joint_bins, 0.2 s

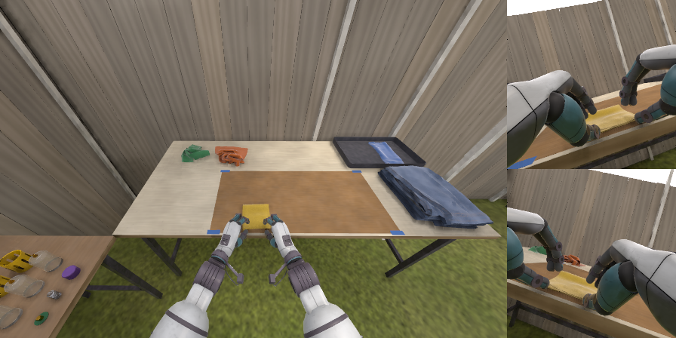R joints -13 13 -15 115 -6 -8 28, 512 -64 837, 64 37 -67, 72 0 69, 24, tips 21 36 153, 30 80 154, 6 80 154. L joints -12 13 -18 114 -11 -8 33, 513 37 840, 63 -41 -66, -72 0 -69, 24, tips 21 -36 153, 30 -80 154, 6 -80 154. Torso joints 563. Base. Head 0 42. Camera 119 0 1551, 74 0 -67, 0 -100 0

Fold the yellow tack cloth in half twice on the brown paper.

124 128 129 132 127 128 127 52 128 128 128 128 128 128 128 128 128 124 128 129 131 127 129 127 52 128 128 128 128 128 128 128 128 128 128 128 128 128 128 128
